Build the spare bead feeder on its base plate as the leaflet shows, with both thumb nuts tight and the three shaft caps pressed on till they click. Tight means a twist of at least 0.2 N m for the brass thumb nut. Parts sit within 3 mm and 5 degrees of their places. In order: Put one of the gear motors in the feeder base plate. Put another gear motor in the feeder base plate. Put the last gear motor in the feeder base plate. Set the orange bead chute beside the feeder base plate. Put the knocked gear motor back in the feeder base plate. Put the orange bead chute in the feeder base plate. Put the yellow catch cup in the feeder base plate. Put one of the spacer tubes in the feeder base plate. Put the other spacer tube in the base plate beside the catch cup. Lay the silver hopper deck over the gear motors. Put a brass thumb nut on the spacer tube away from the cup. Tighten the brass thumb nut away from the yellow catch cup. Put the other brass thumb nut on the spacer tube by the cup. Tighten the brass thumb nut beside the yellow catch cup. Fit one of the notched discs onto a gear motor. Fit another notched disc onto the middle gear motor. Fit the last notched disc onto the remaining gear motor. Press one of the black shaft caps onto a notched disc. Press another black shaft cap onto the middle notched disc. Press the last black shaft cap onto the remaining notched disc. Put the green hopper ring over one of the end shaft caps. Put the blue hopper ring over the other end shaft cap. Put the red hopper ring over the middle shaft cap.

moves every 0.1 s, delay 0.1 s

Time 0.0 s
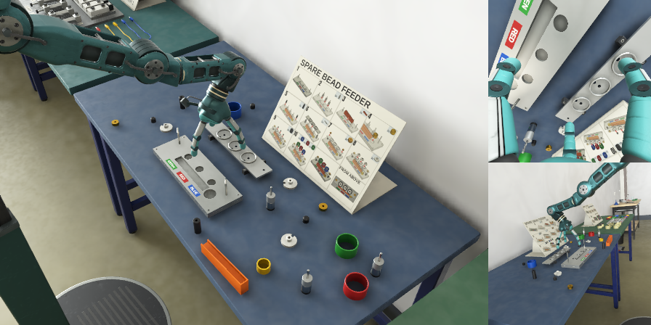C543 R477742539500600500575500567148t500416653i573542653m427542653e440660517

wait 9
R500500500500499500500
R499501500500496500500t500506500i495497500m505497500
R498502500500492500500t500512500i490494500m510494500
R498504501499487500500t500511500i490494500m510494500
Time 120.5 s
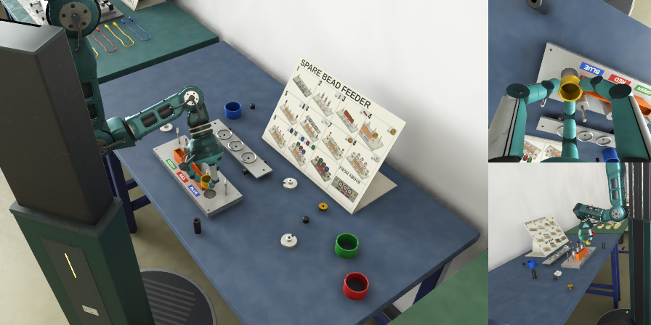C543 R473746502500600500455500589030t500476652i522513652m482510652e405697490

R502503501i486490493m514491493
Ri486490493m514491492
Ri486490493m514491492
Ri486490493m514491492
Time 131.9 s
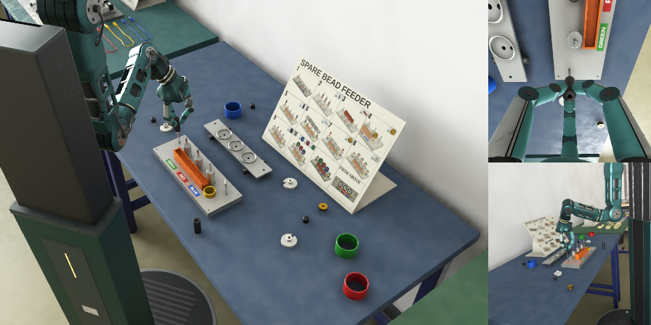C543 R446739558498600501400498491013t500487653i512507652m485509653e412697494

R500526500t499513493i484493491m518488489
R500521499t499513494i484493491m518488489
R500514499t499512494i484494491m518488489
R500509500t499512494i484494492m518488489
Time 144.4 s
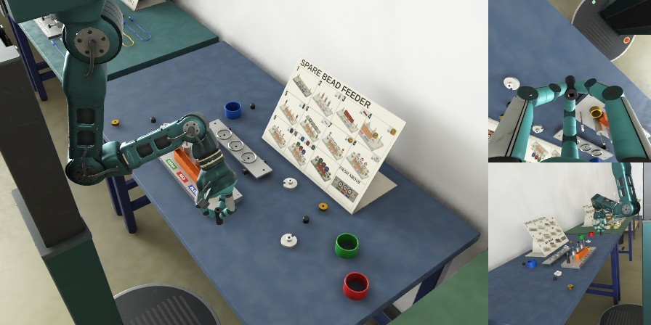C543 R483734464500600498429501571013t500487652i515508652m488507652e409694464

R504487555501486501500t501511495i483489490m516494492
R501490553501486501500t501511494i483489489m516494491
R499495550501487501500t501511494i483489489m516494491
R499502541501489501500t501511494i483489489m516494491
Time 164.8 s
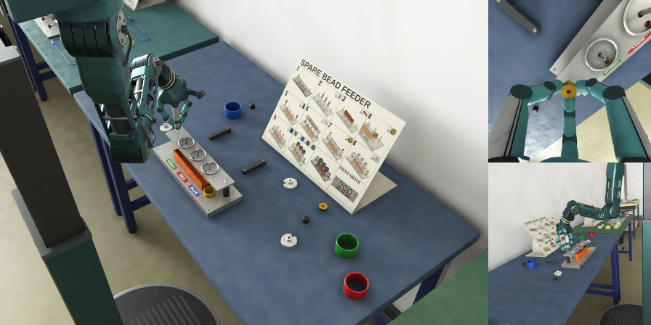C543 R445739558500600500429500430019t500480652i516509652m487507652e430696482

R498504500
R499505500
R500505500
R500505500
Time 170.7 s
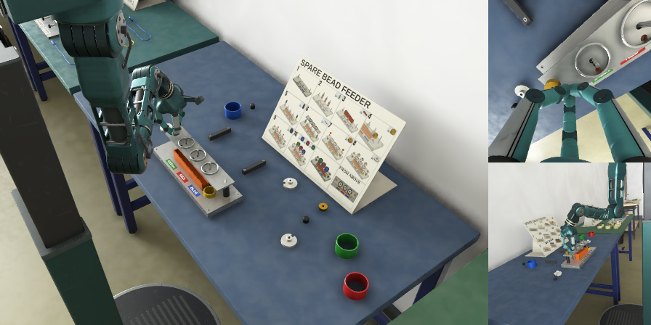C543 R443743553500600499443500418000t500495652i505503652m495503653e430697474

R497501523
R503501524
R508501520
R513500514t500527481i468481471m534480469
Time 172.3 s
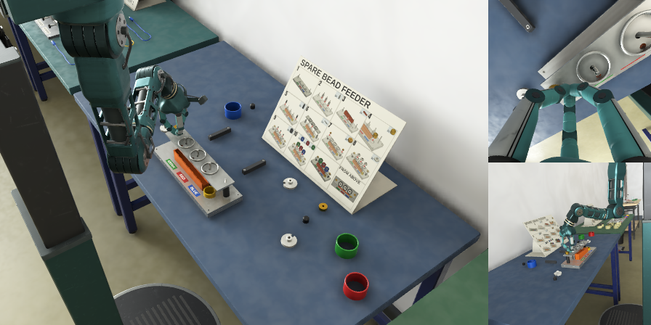C543 R445744552501600499443500418000t500494652i505503652m495503653e430697474

R486501518t500529479i466480467m536479464
R495501522
R503501523
R509501521
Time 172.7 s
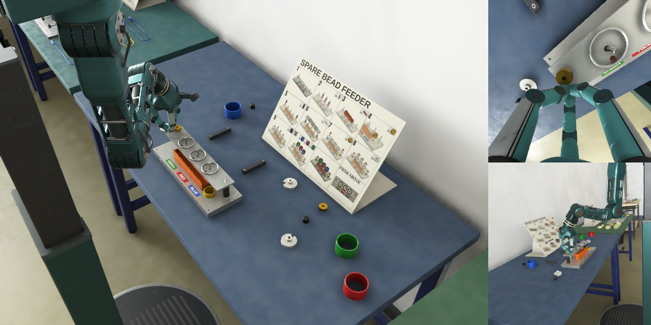C543 R440744558500600500444500417000t500494652i505503652m495503653e429697478

R511500517
R519501509
R522502499
R521503490
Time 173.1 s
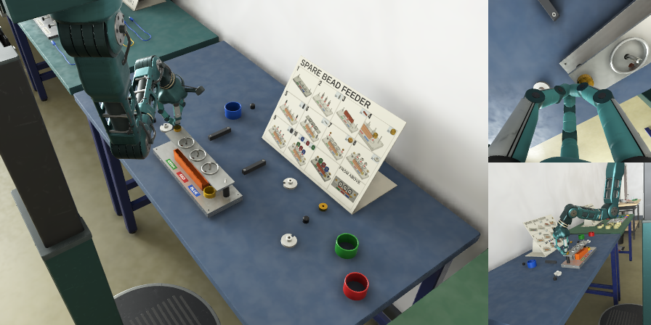C543 R444743565500600500444500417000t500494652i505503651m495503653e430695485

R516504485
R511503482
R507502480
R497503478m536479465
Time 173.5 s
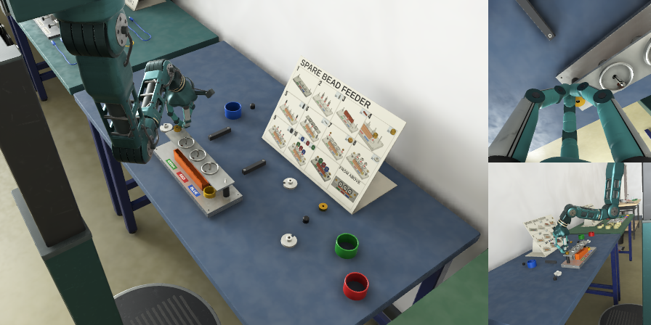C543 R451743561500600501444501417000t500494652i505503652m495503653e431696481

R486504480
R480504485
R477505493
R477502502
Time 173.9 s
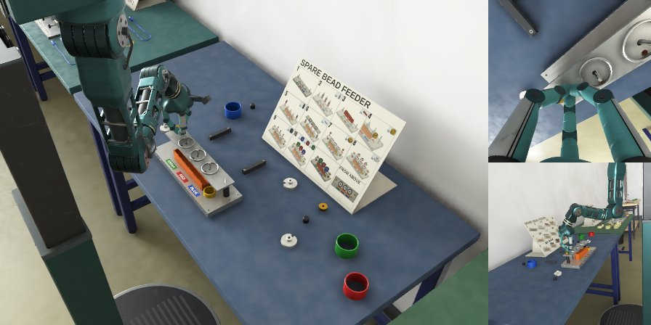C543 R447744553500600500444500417000t500494652i505503652m495503653e430697475

R478501507t500527481i468482471m533481468
R486501516t500529479i466480467m536479464
R496502521
R502501522
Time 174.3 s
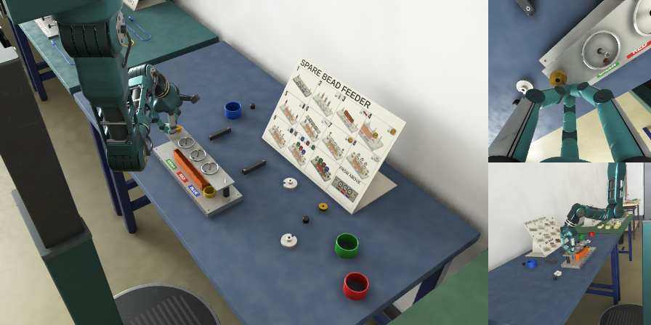C543 R440744556500600500444500417000t500495652i505503652m495503653e429697476

R507501520
R511501516
R518500512
R522502501
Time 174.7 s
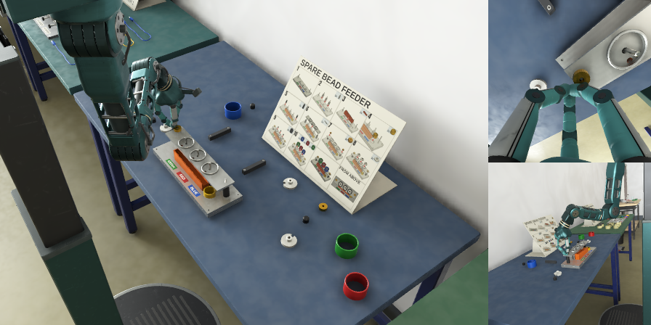C543 R442744564499600500444500417000t500494652i505503651m495503653e430696483

R522503491
R518504485
R513503483
R506501480
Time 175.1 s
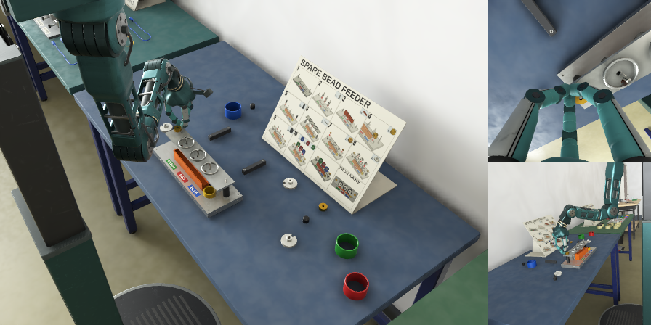C543 R450744562499600501444500417000t500494652i505503652m495503653e431696483

R501502476
R497504480
hold
hold
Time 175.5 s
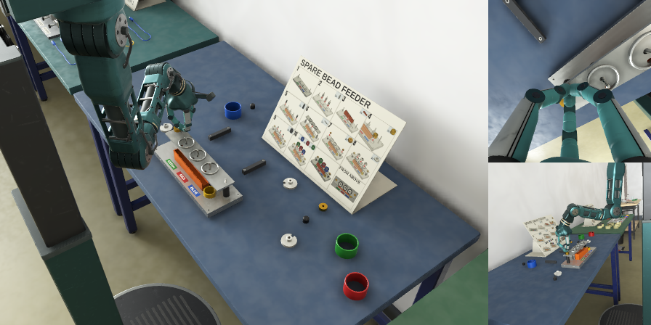C543 R452743556500600501443500418000t500494652i505503652m495503653e431697477

hold
R499497497t500529479i466481468m535480466
R498490495500499500500t500517487i477487480m524486478
R494487500500492500500t500493497i502501495m499501494
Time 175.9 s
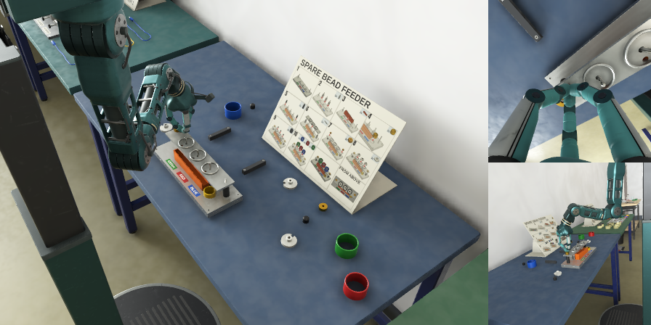C543 R451743555500600500444500417000t500494652i505503652m495503653e431697476

R488489508500486500500t500482500i520512501m480511500
R487495511500487500500t500476502i522513502m478512501
R489501509500491500500
R494504506i508505501
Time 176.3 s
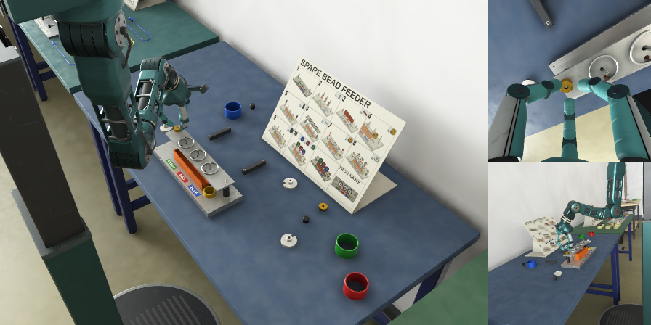C543 R446739558500600500458500409036t500473652i523513652m478513652e431697478

R498505502
hold
hold
R500500500500499500500
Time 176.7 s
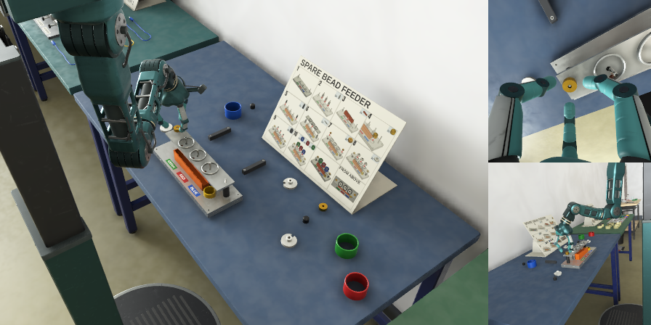C543 R445741559500600500460500408047t500468653i527516652m473516652e430696478

hold
hold
R500504500t500503500i498499500m502499500
R500508500t500506500i496498500m504498500
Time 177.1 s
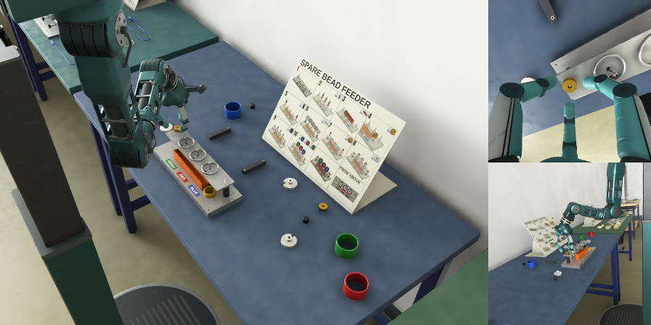C543 R445741559500600500461500408047t500468653i527516652m472516652e430696478

R501510500m504498500
R501509500t500506500i496498500m504498500
R500505500t500506500i496498500m504498500
R500503500t500506500i496498500m504498500
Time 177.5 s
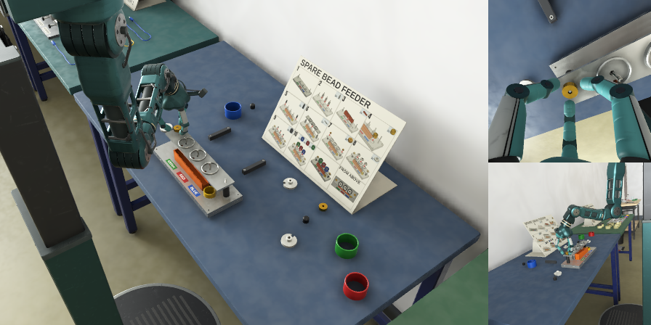C543 R446745559500600500461500408035t500476653i523513652m477513652e430697478

Rt500506500i496498500m504498500
R500501500t500506500i496498500m504498500
Rt500501500i496498500m504498500
R499500499i496497500m504497500
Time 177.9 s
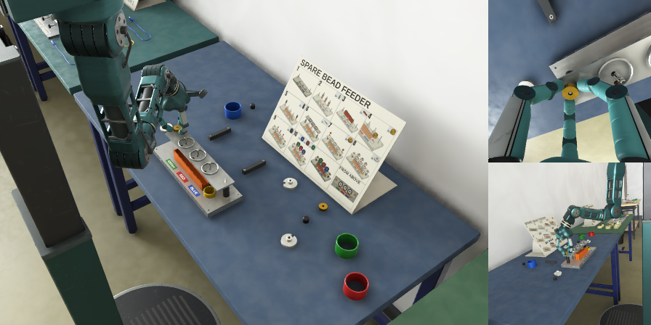C543 R446745559500600500461500408024t500482653i518511653m481511652e430697478

Ri499500500m504497500
R500500499500503500500t500507497i494496497m506497497
R500500500500516500500t500518491i481489488m518490489
R500500500500530500500t500523488i475486484m523487484
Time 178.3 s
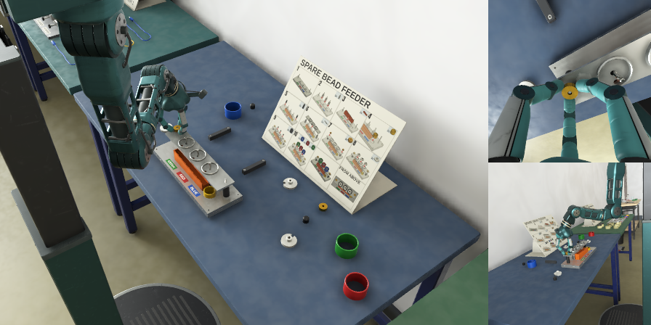C543 R445745559500600500457500410021t500482653i517510652m484509652e430697477

R500499500500536500500t500524487i474485482m525485482
R500499500500537500500t500525485i472483480m527484480
R499499500500537500500t500527484i469482477m530482477
R499499500500538500500
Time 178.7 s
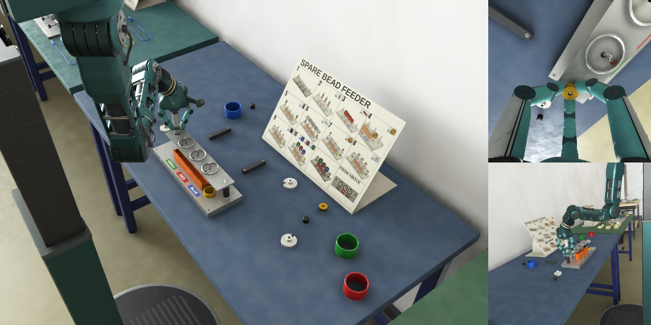C543 R446746559500600500417500444018t500484652i515509651m485509651e430696482

R499499500500538500500i470482477
R499499500499538500500i470482477
R499499500499538501500
R499499500500535500500
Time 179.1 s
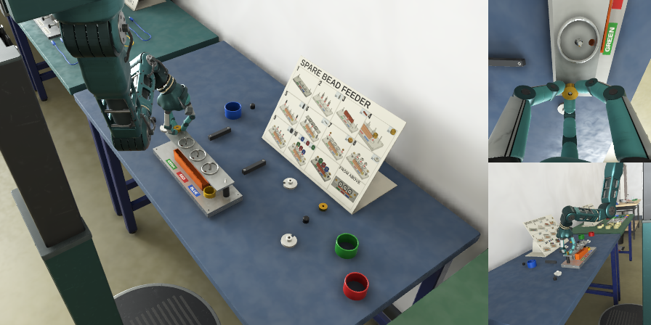C543 R446746559500600500400500496017t500484652i515509651m485508651e429694491

R499499500500522500500
hold
R499499500500503501500
hold
